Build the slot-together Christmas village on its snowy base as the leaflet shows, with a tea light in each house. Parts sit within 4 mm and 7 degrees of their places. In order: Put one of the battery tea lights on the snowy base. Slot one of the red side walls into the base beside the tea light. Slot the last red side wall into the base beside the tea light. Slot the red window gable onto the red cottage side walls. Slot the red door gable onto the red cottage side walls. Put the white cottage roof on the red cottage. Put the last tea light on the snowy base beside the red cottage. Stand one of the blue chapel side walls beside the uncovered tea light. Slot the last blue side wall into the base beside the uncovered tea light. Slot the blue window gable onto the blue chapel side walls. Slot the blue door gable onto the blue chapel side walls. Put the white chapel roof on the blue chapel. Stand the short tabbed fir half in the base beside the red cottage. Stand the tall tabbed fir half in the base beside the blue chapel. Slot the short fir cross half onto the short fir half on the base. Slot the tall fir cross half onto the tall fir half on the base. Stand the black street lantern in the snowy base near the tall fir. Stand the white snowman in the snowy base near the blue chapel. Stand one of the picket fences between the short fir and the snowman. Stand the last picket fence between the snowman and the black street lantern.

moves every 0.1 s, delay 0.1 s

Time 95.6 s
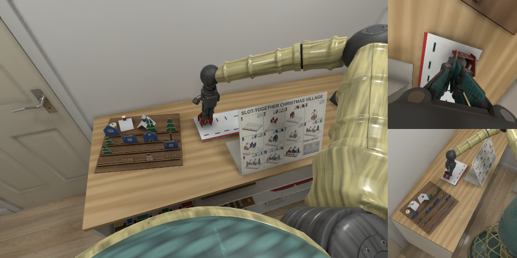C548 R518659418500600499473501596002e616552369 E476549

R499502500
R500502498
R500502498
R500501498
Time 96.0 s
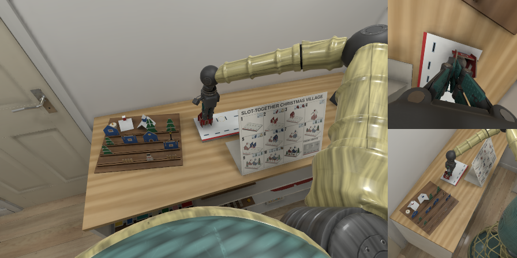C548 R518659417500600500473500596002e616552369 E476549

hold
hold
hold
R500504499
R500509499
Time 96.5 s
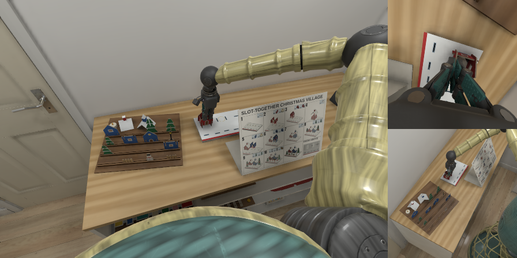C548 R518660417499600500473500596002e615552369 E476549

R499509500
R499506500
hold
R500501499500500500514
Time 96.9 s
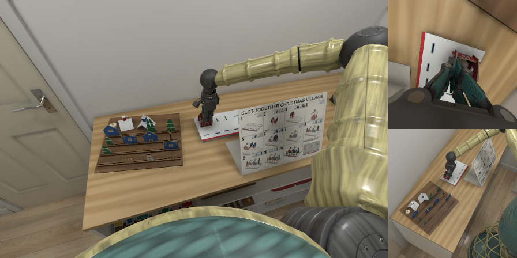C548 R518663417500600500473500596002e615553370 E476549

R500501499499500500506
R499501500
hold
hold
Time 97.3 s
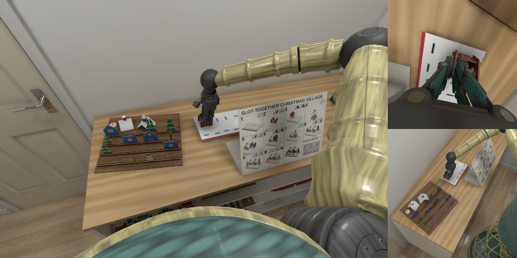C548 R518663417499600499473501596012e614554370 E476549

hold
R500488499
R500477500
R499471500501497500500e508494494
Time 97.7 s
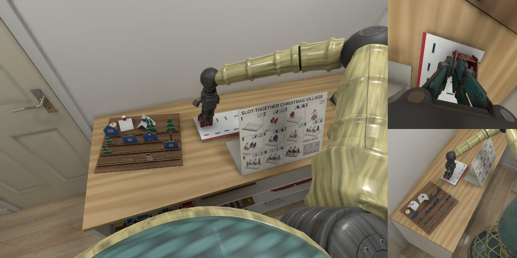C548 R518659417499600499473501596012e616552368 E476549

R497473499500493500500e504493496
R491480500500488500500e498494500
R483487501500483500500
R475493501500481499500
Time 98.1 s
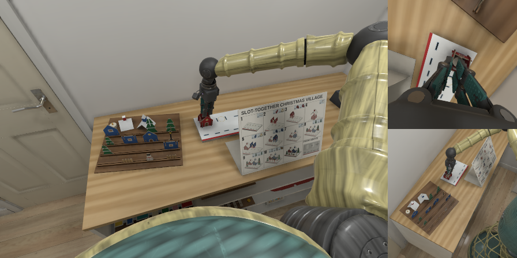C548 R513649417499600499454500589012e615549368 E476549

R466494501500481500500
R456495501500481500500
R450496501500482500540
R446497502500483500540
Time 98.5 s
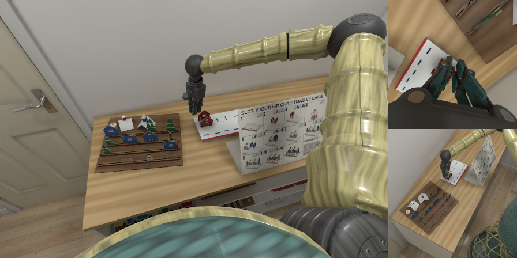C548 R494647418500600499431500572022e600547376 E476549

R445498502500485500540
R445498502501486500532
R445498502501487501500
R446499501500486501500
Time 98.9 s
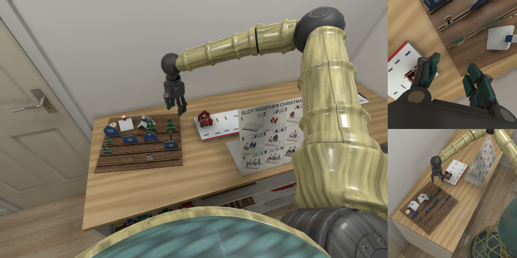C548 R473647419500600499419500558065e578546383 E476549

R447500502500484501500
R447500502501484501500e454510509
R446500502501485500500
R445500502501486501500
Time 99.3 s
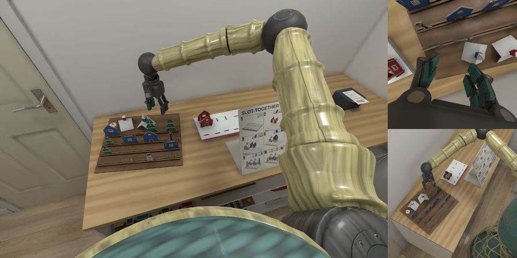C548 R450647420500600499407500538065e557549387 E476549

R445502502501485501500
R446503502501484500500
R447504502501483500500
R451506502501482501500
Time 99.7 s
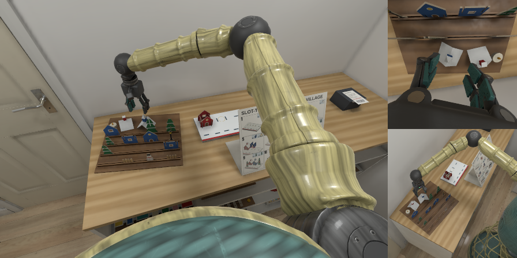C548 R426648421500600499401500515065e535554387 E476549

R457508501501481501500
R466508501501481501500
R474510501501482501500
R483510502501484500500
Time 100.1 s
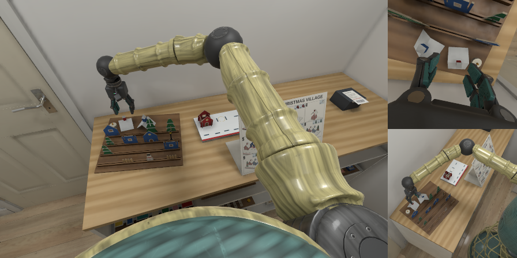C548 R410653422500600500401500484065e520560385 E476549

R490509501500486500500
R496507501500490501500
R499506500501493501500
R500506500501496500500
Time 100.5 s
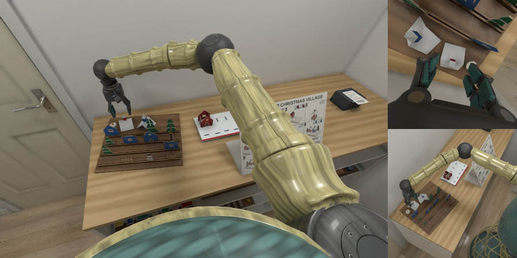C548 R408656422499600500405499470065e517564385 E476549

R499506499
R499505499
hold
hold
